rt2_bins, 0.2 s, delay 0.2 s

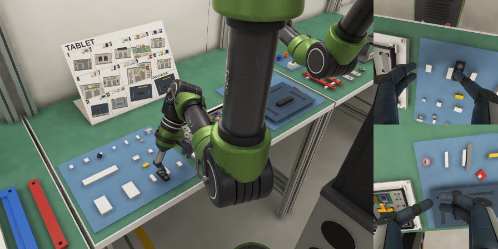R 504 -310 103, 0 0 -100, 0 -100 0, 8, tips 0 -13 129, 12 12 131, -12 12 131. L 355 147 36, 1 -16 -99, -8 98 -16, 75, tips 0 46 145, 12 -46 147, -12 -46 147. Base. Camera -180 516 722, 61 -47 -64, -60 -80 2

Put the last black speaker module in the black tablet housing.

0 128 128 128 128 128 128 239 128 128 128 128 128 128 128 128 128 128 128 128 128 128 128 103 128 128 128 128 128 128 128 128 128 128 128 128
